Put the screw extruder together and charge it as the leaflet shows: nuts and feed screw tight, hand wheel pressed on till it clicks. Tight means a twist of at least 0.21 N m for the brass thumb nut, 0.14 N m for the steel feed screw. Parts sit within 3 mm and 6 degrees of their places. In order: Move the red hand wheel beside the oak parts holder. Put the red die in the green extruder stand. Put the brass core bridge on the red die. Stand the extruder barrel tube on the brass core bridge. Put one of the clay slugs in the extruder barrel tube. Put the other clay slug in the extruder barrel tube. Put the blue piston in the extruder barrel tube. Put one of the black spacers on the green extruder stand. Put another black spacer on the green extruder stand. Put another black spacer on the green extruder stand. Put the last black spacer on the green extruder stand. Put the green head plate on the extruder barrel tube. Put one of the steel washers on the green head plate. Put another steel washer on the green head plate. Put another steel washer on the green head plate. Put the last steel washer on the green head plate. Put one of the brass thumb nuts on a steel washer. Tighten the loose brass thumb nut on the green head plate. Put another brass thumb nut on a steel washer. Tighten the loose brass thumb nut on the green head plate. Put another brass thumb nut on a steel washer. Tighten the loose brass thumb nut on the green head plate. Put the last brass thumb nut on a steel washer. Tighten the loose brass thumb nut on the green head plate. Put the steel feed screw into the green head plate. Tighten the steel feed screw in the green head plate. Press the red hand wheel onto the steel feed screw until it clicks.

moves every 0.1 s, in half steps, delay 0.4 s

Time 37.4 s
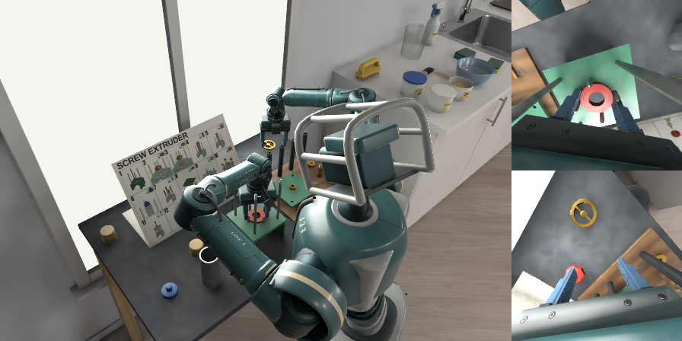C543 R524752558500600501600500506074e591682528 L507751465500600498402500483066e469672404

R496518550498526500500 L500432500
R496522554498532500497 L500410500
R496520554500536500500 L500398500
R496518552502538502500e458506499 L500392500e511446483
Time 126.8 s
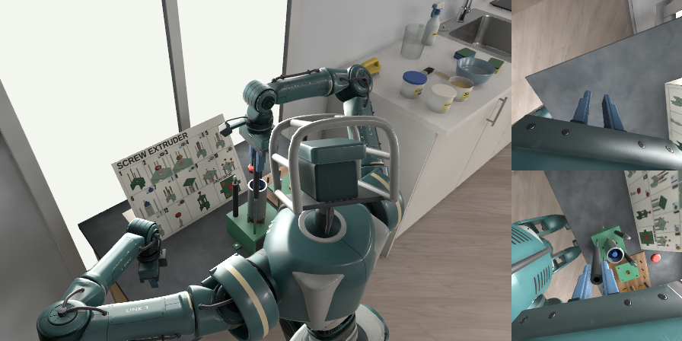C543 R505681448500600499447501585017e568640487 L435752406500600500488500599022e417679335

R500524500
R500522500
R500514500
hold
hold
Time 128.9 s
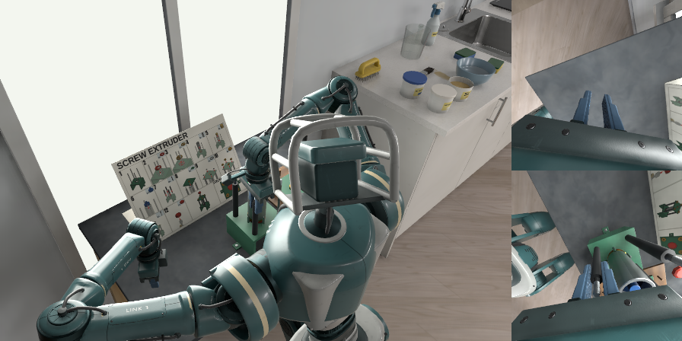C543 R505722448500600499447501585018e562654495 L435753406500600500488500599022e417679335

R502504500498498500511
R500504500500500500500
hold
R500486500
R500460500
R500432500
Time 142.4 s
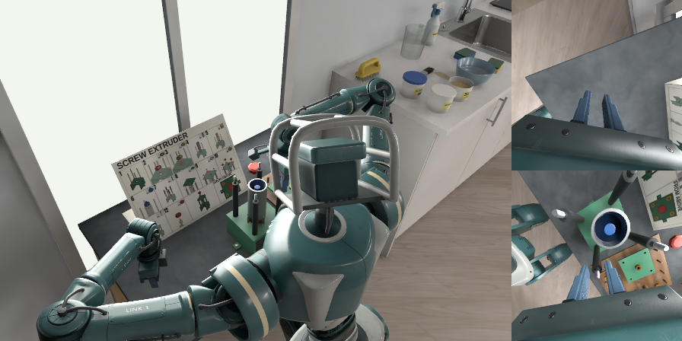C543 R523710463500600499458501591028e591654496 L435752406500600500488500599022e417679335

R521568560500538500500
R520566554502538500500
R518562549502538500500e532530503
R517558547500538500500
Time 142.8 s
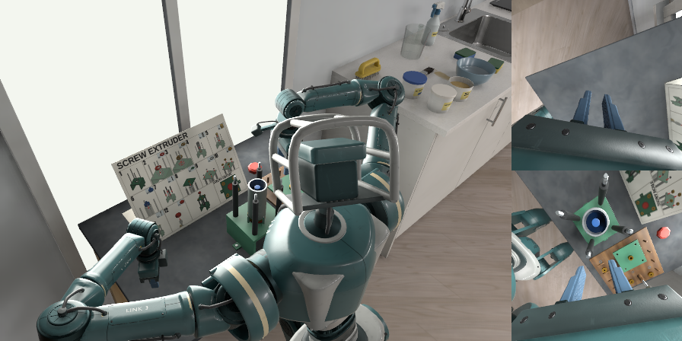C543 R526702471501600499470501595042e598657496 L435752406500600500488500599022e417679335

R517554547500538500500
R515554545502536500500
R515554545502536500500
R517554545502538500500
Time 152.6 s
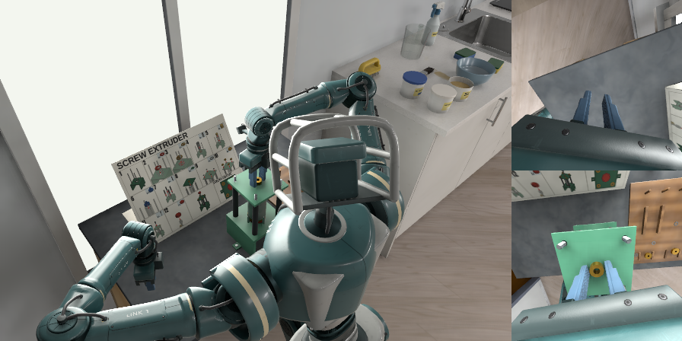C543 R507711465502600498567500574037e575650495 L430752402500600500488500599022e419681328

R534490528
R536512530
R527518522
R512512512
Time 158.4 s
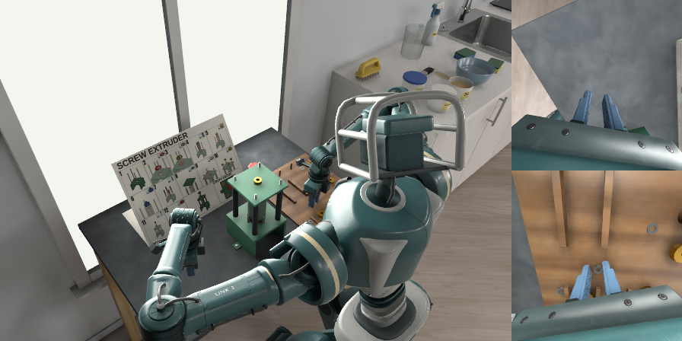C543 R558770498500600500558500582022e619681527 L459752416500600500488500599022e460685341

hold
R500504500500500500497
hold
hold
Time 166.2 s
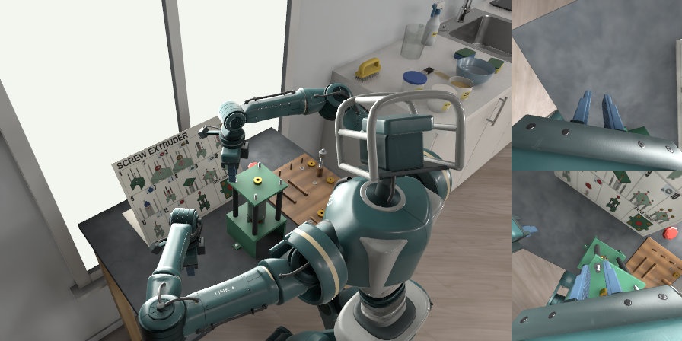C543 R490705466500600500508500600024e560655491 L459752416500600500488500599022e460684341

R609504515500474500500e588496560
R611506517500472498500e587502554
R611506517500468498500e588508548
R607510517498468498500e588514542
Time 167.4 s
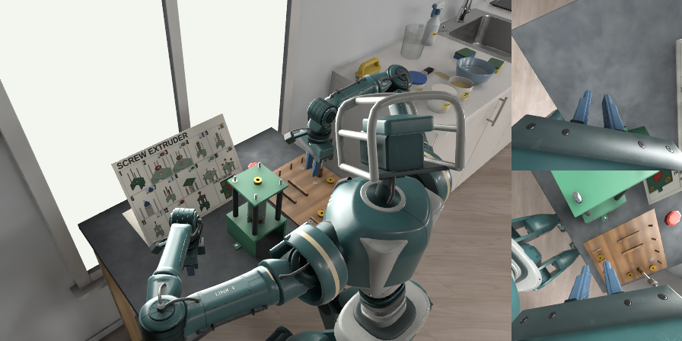C543 R549712476499600500452500588024e608658520 L459752416500600500488500599022e460685341

R502608500
R502604500500496500500
R500598500
R500584500
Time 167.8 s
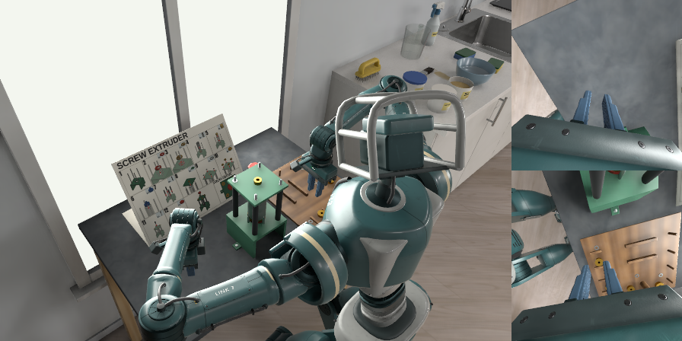C543 R553739476500600500436500577024e608672525 L459752416500600500488500599022e460685341

R500562500
R500538500
R500516500
hold
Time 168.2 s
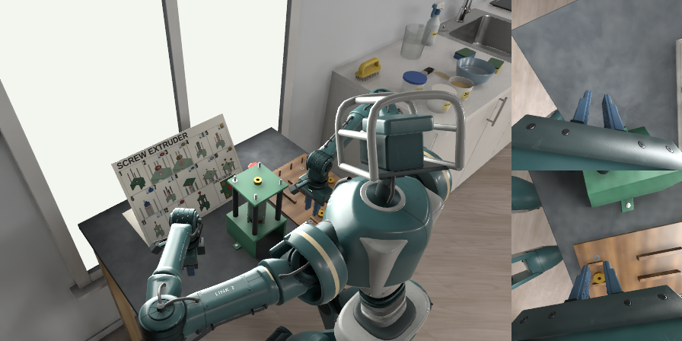C543 R553761476501600500435501576024e605685527 L459752416500600500488500599022e460685341

hold
R502510502
R502520502e496502499
R502522500e494504499
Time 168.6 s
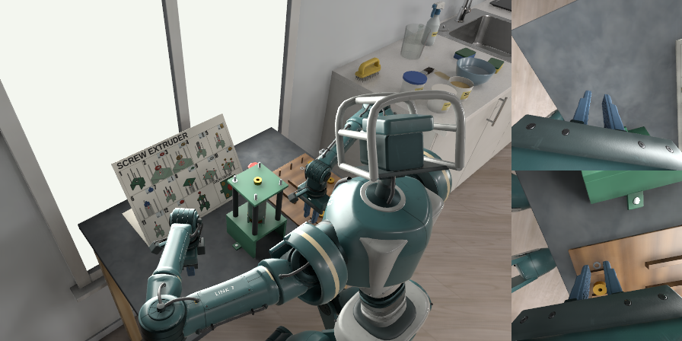C543 R553766476500600500435501576024e604688527 L459752416500600500488500599022e460685341

R500518500502502502500e496510499
R500512500
R500504500500500500500
hold
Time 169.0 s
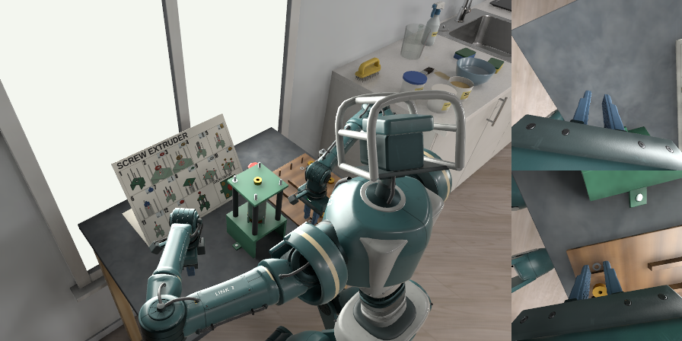C543 R553769477500600500435501576024e603689527 L459752416500600500488500599022e460685341

hold
hold
R500504500500500500497
hold
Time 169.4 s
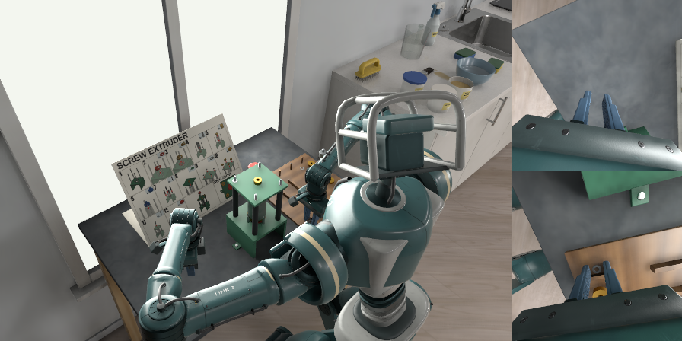C543 R553770477500600500436500577024e603690527 L459752416500600500488500599022e460685341

hold
R498504502500500500497
hold
R497502504502500502497
hold
R497504504502500500497
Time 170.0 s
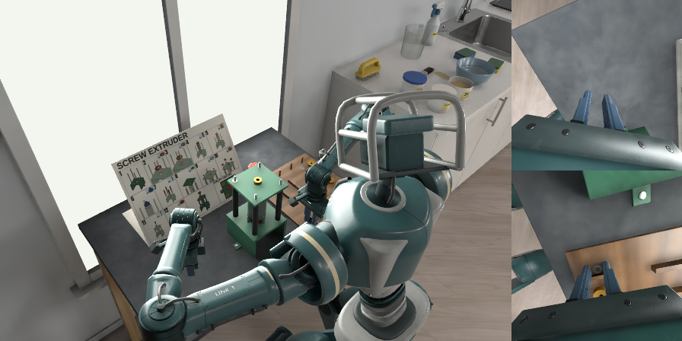C543 R554770476501600500436501577020e603690527 L459752416500600500488500599022e460685341

hold
R497504504500500502497
hold
hold
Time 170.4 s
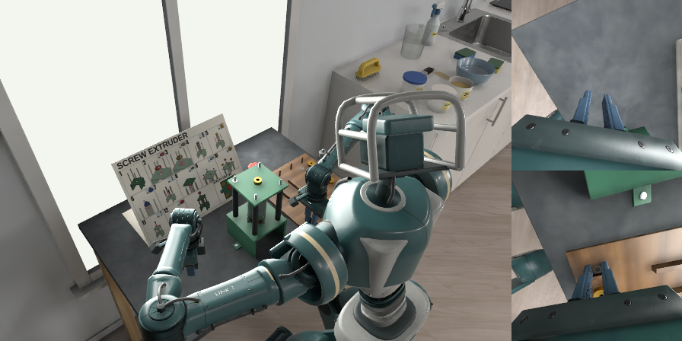C543 R554770476500600500435500576018e603690527 L459752416500600500488500599022e460685341

R497504504502500500500
hold
hold
R497490504502500500492
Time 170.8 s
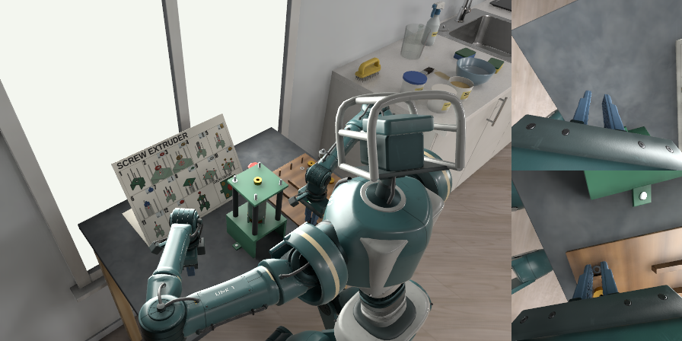C543 R554770476500600499435501576016e604690527 L459752416500600500488500599022e460685341

R497476504502500500492
R500470500500500502493
R500472500500500502493
R500484498500500500493
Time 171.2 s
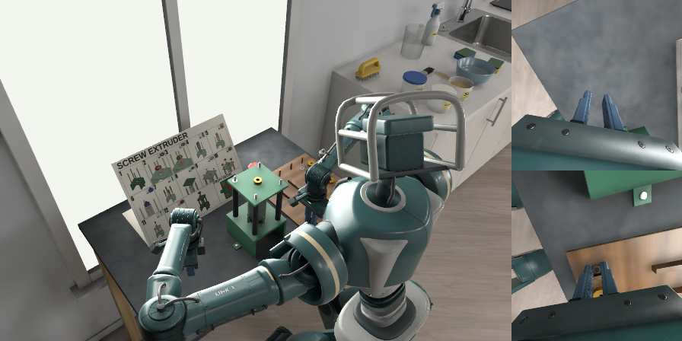C543 R554770476500600500435500576015e603689527 L459752416500600500488500599022e460685341

R500494500
hold
hold
hold
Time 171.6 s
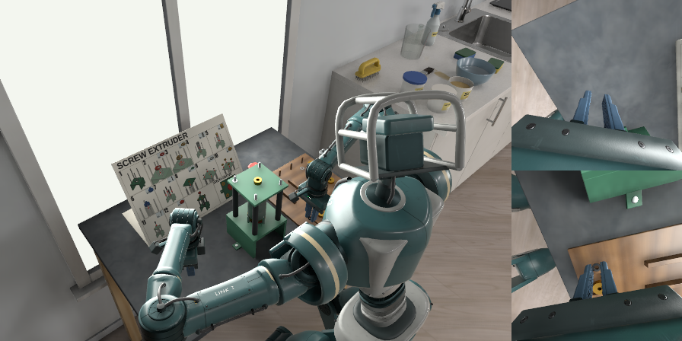C543 R553764477499600500435500576014e605686527 L459752416500600500488500599022e460685341

hold
R500476500
R500448500500502500500
R498424500500506500500
R496410501500514500500
R486402510500532500500e513442492
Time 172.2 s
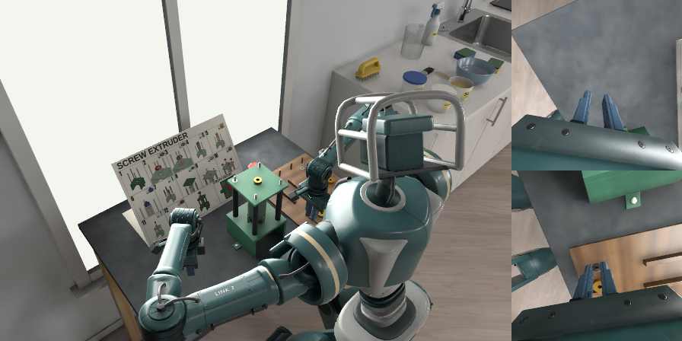C543 R553763477500600500435500576014e605685527 L459752416500600500488500599022e460685341

R476406521498550500500e510440487
R465416531498564500500e504452488
R454428537500570500500
R447440540500572500500
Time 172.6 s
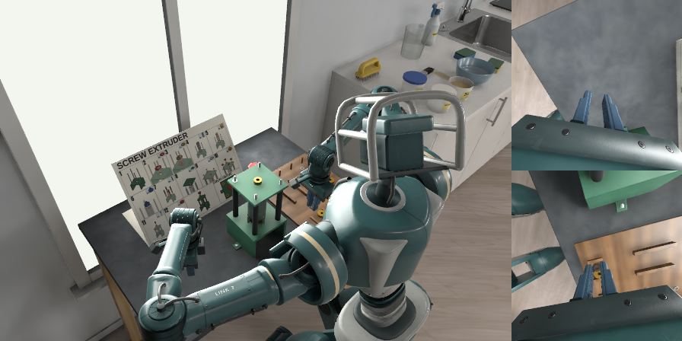C543 R553746477499600500442499581014e608675526 L459752416500600500488500599022e460685341

R445448538500572500500
R444450532500570500500
R442450521500570500500e463466480
R438448508500570500500e456460473
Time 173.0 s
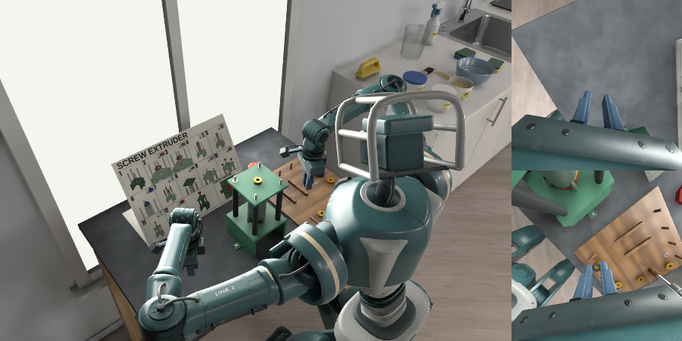C543 R544728484500600500487500599014e607666523 L459752416500600500488500599022e460685341

R434446496500572502500e448460468
R432446483500572502500e441462462
R429448473500568500500e436462455
R428452466500558500500e437468452
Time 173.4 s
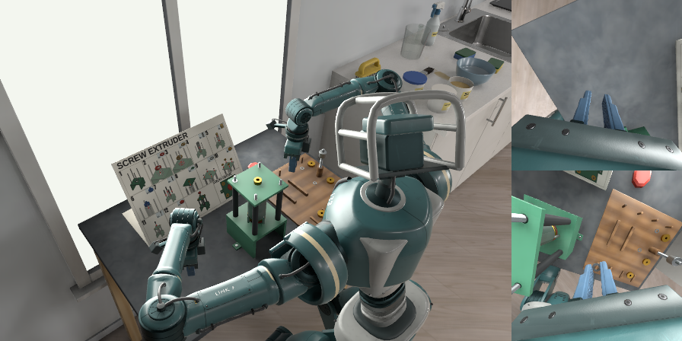C543 R532717490501600500540500592014e599659519 L459752416500600500488500599022e460685341

R434462467500548502500e442478454
R455492477500530502500e462492472
R478518488500514502500
R492520497
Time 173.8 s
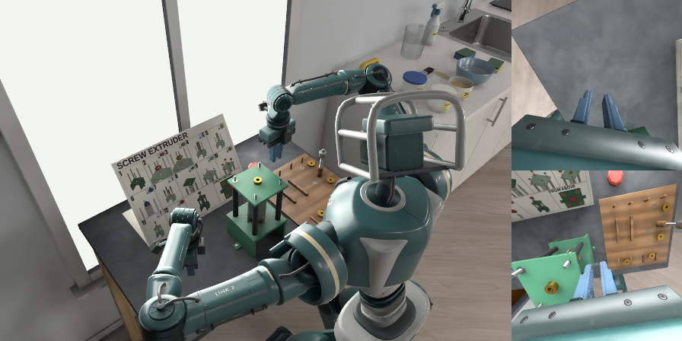C543 R516705486501600499580500559014e585651509 L459752416500600500488500599022e460684341

hold
R500500500500500500500
hold
hold
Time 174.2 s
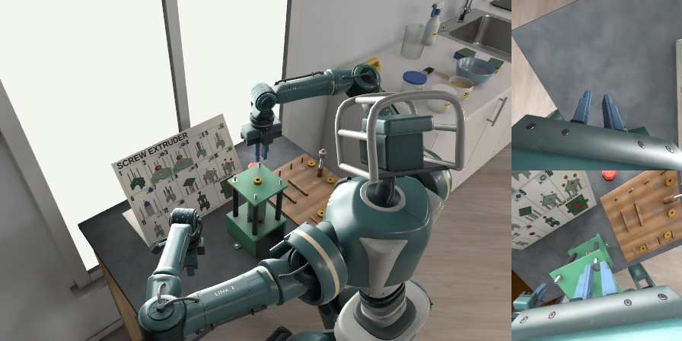C543 R508705481500600499591500542014e579650506 L459752416500600500488500599022e460685341

R500504498
R502508498
R502510500
R500510502
R500510502
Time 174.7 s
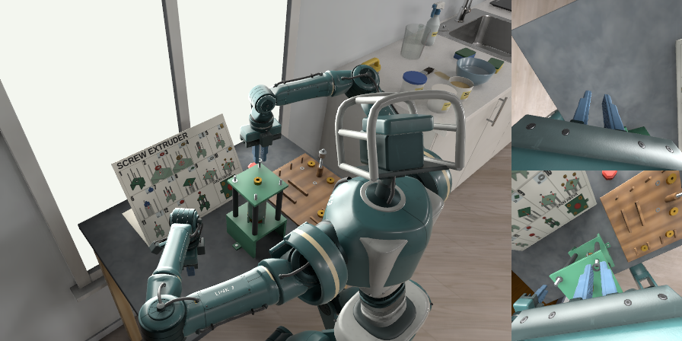C543 R508705481500600499591500542014e579651506 L459752416500600500488500599022e460685341

R500508500
R500506500
hold
hold
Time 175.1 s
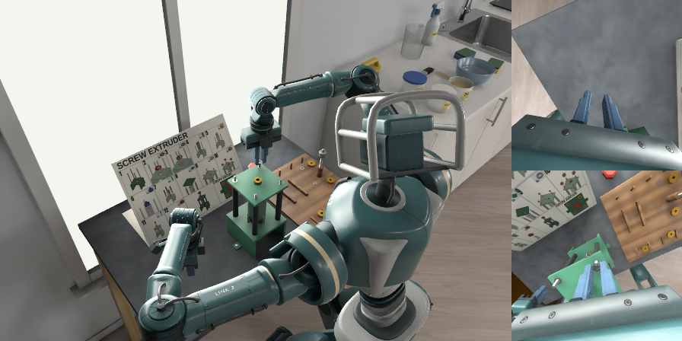C543 R508707481500600499591500542014e579651506 L459752416500600500488500599022e460685341

hold
R500508500
R500516500
R500518502
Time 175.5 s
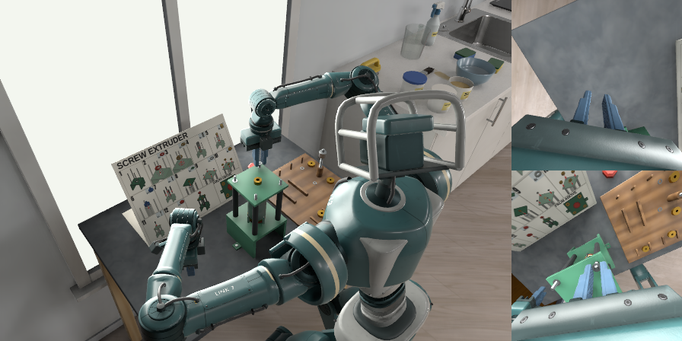C543 R508708481500600499591500542014e579652506 L459752416500600500488500599022e460685341

R500516502
hold
hold
hold
R500500500502500500515
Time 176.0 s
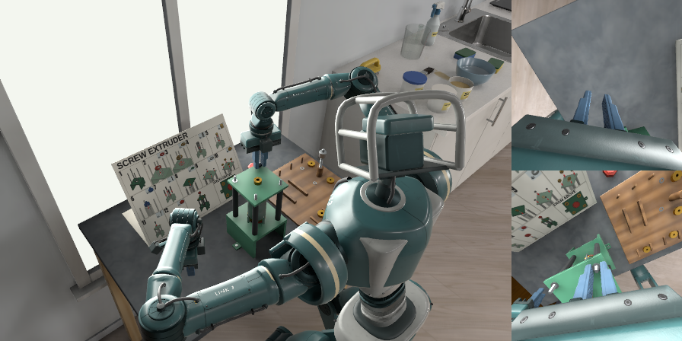C543 R508711481500600499591500542014e579653507 L459752416500600500488500599022e460685341

R500500500502500500510
R500500500500500500500
hold
R500488500
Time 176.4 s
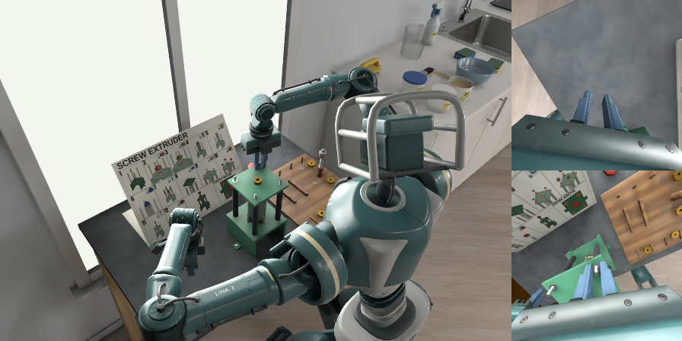C543 R508712481500600499591500542015e579653507 L459752416500600500488500599022e460685341

R500464498
R506440503500498500500
R516428513500492500500e521470493
R532456525500480500500
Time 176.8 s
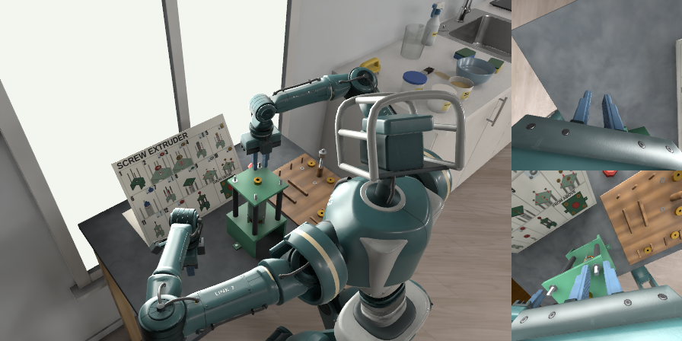C543 R508711482500600500591500542024e579653507 L459752416500600500488500599022e460685341

R550512540500468500500
R561556550500456498500
R563570550500448498500
R560574546500442500500e562544544
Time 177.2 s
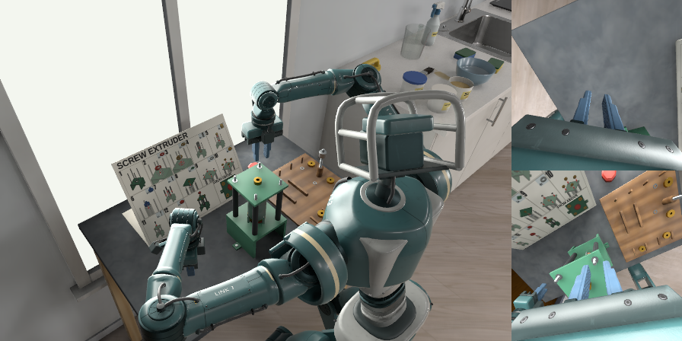C543 R511699483500600500589500546024e583648507 L459752416500600500488500599022e460684341

R560574546500436500500
R560574546500432498500
R560574546502430498500
R558574546502430500500
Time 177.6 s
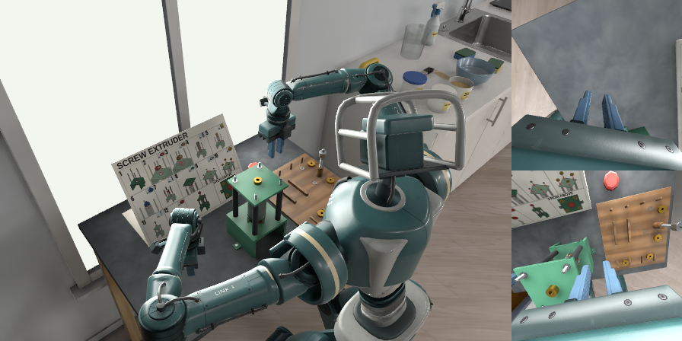C543 R522708492500600500571500570024e593655516 L459752416500600500488500599022e460684341

R558574546500430498500e562546518
R559576548500432498500e561542512
R559574548500434500500e564538506
R560574546500436500500
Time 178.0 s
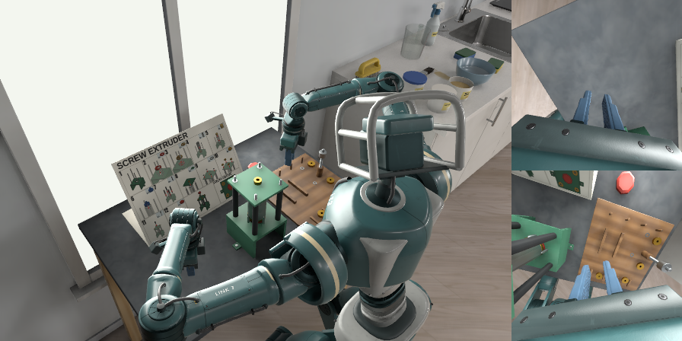C543 R537727503500600500522500598024e611669525 L459752416500600500488500599022e460685341

R558574546502442498500
R554574543502450498500
R547572538500458500500
R536564528500470500500
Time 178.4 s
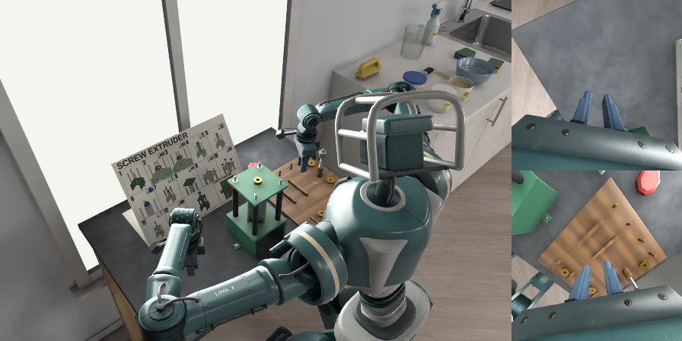C543 R550743514500600500472500596024e624678526 L459752416500600500488500599022e460685341

R520554515500484500500
R507534505502494500500
R502514500502498500500
hold
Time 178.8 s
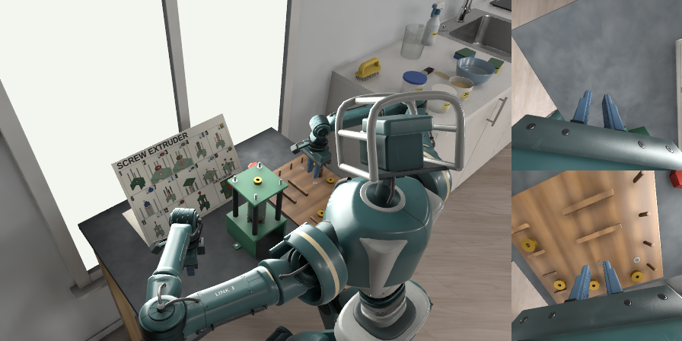C543 R561759522500600500440500580024e634686526 L459752416500600500488500599022e460685341

hold
hold
R500510502
R499522504
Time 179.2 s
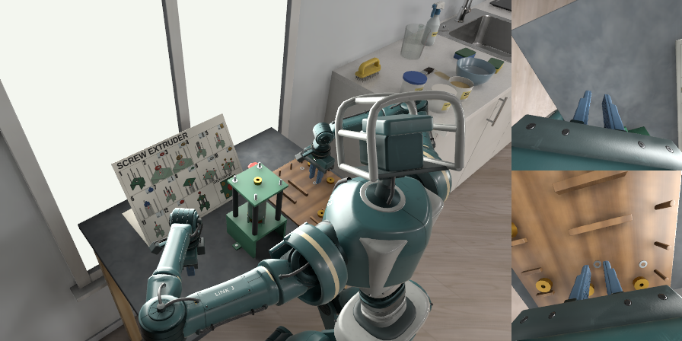C543 R562765523500600500436500577024e634688526 L459752416500600500488500599022e460685341

R500524502498500500500
R500520500
R500512500
hold
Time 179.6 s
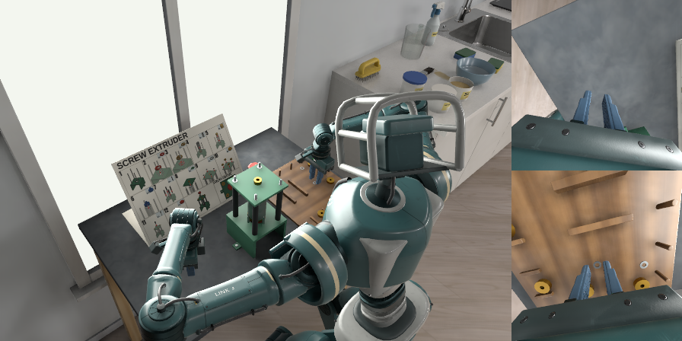C543 R562768524500600500436500577024e633689526 L459752416500600500488500599022e460685341

R498502500500500500497
hold
hold
R500502500502500500497
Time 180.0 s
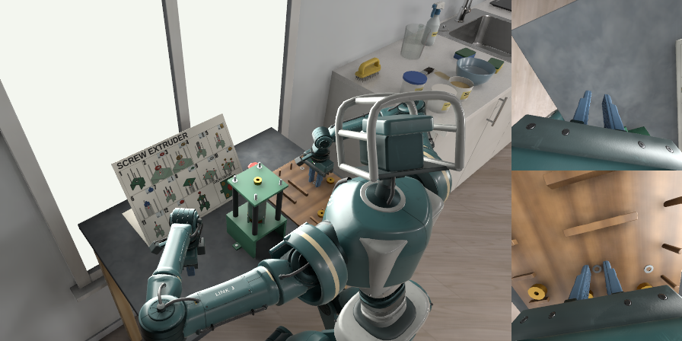C543 R562770524500600500436500577024e633690526 L459752416500600500488500599022e460685341

hold
R500502500500500500497
hold
R498502502500500500497
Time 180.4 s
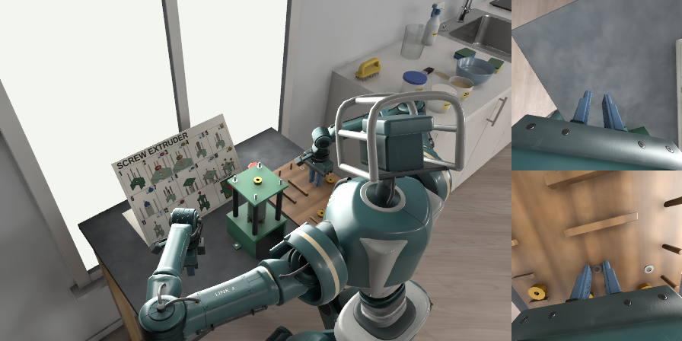C543 R562770524500600500436500577019e633690526 L459752416500600500488500599022e460685341

hold
hold
R500502502502500500497
Re498494500
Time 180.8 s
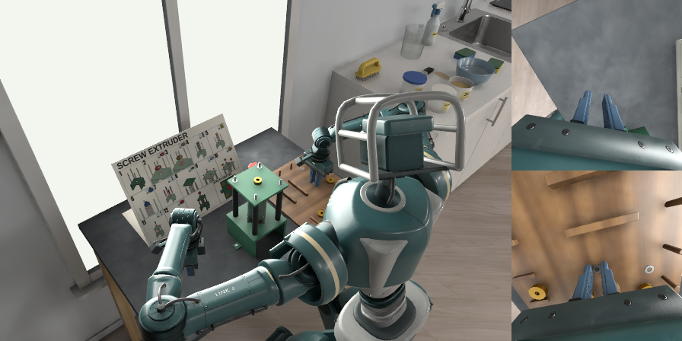C543 R562770524501600500436501577016e633690526 L459752416500600500488500599022e460685341

hold
hold
hold
R500490502500500500493
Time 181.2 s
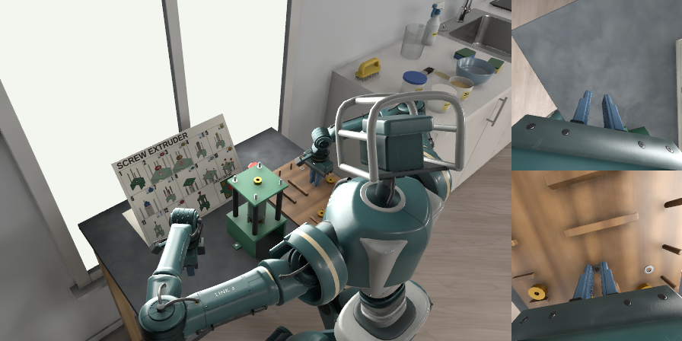C543 R562770524501600500436500577015e632690526 L459752416500600500488500599022e460685341

R500476502500500500493
R500470500500500502493
R500472498
R500484500
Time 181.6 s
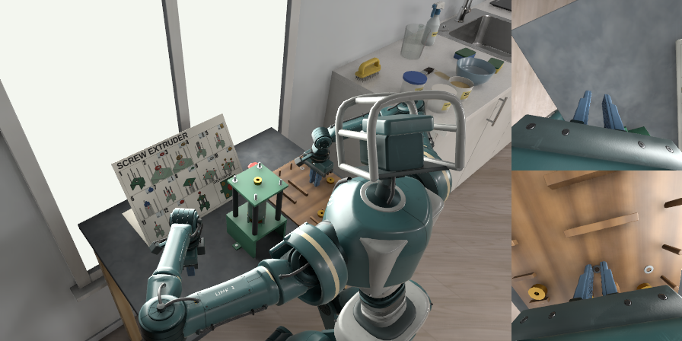C543 R562770524501600500436500577014e632689526 L459752416500600500488500599022e460685341

hold
hold
hold
R500474500
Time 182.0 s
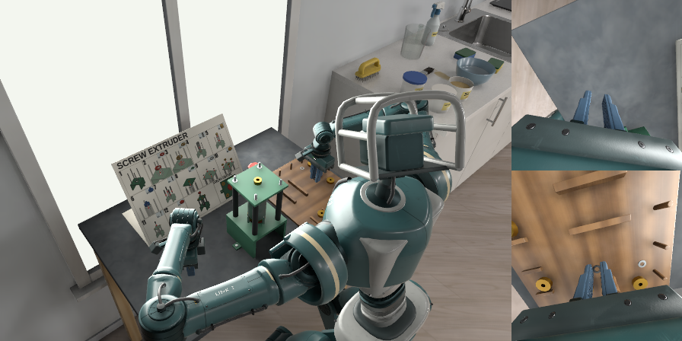C543 R562764524500600500436500577014e634687526 L459752416500600500488500599022e460685341

R500446498
R496420497
R493408493500496498500e503462496
R483404477500490498500e488456498
R472410461498486500500e474460500
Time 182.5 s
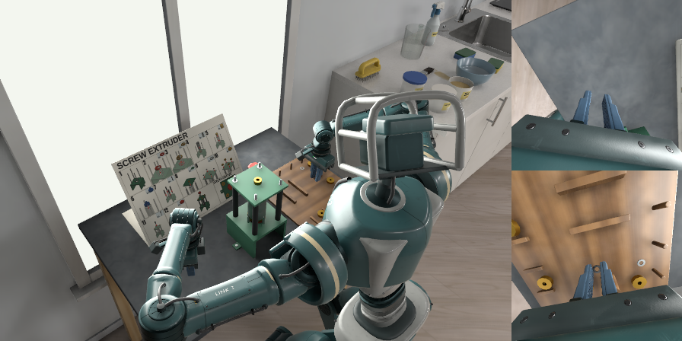C543 R562760524500600500436500577014e635685525 L459752416500600500488500599022e460685341

R460420447498484500500
R451432438500482500500
R446442429500480500500
R445448425498478500500
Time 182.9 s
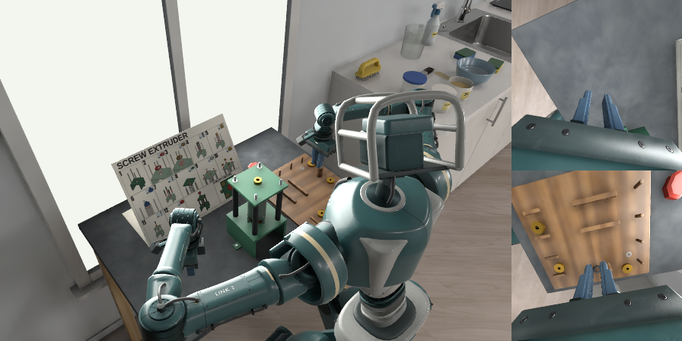C543 R560741520500600500432500574014e633677525 L459752416500600500488500599022e460685341

R443452424498476500500e426462492
R443454424500476500500e423458486
R443454424500476500500e422464482
R443454424500476502500e421468475
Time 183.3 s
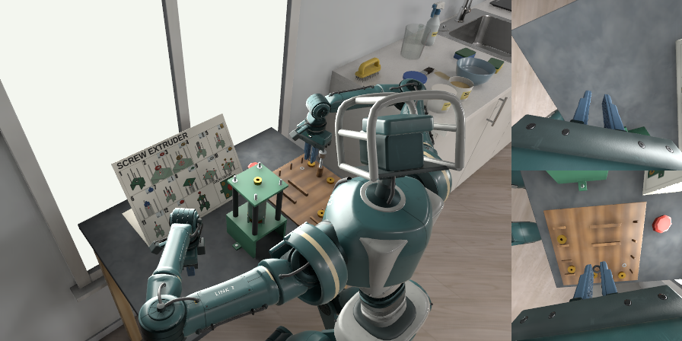C543 R549726506500600500422500563014e619670525 L459752416500600500488500599022e460685341

R441454424498474502500e422468469
R441454424498474500500
R443454422500476500500
R443454422500478502500
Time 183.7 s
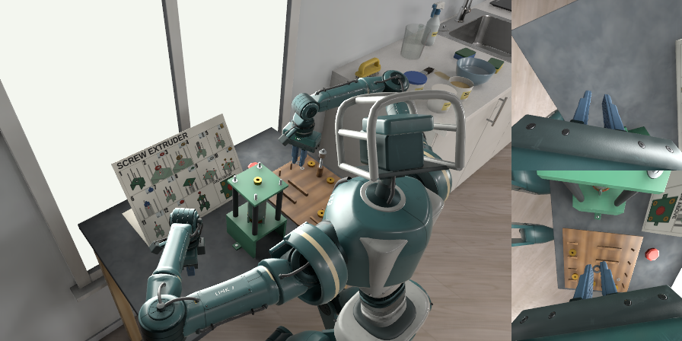C543 R537716490501600500412501548014e602661521 L459752416500600500488500599022e460685341

R443454424500478502500
R443456424500478500500e430474440
R441460422500480500500e432474433
R441470422500484500500e436484433
